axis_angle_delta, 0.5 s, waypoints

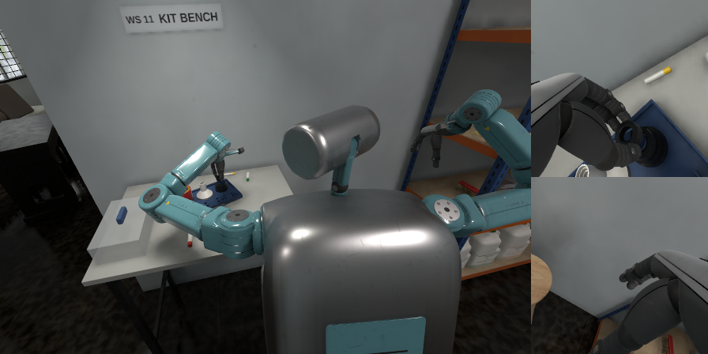R 415 -386 223, 0 0 -100, 100 0 0, 96, tips 15 -12 123, 21 106 124, 4 106 125. L 614 353 77, 0 0 -100, -89 -46 1, 28, tips 15 -25 124, 24 -67 125, 6 -67 126. Base. Camera -272 187 616, 85 -3 -53, -6 -100 -4

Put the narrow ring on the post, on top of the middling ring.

right position: 0.0 0.1 0.0
left position: -0.3 0.0 -0.3; gripper: 1.3; thumb: 0.0 -0.7 -0.1; index: 0.0 0.3 -0.1; middle: 0.0 0.4 -0.1
base: 0.0 0.0 0.0
